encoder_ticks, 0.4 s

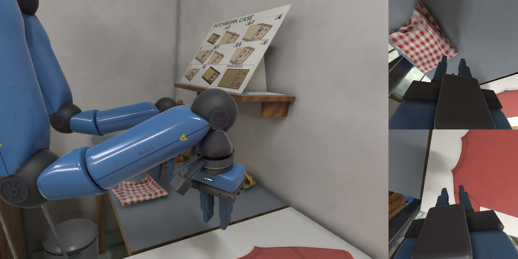R joints 25 3 117 10 -112 -49, 440 -345 140, 19 10 -98, 48 -88 1, 28. L joints -30 14 91 0 -106 79, 462 -6 76, 0 0 -100, 75 -66 0, 30. Torso joints 708. Base. Camera 185 -682 420, 47 85 -24, 88 -47 6
2336,2085,3375,2166,773,1486,28,1704,2211,3087,2047,846,2948,30,708,0,0,2048

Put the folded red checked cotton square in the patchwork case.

2336,2084,3376,2166,773,1486,28,1705,2213,2996,2041,914,2951,55,708,0,0,2048
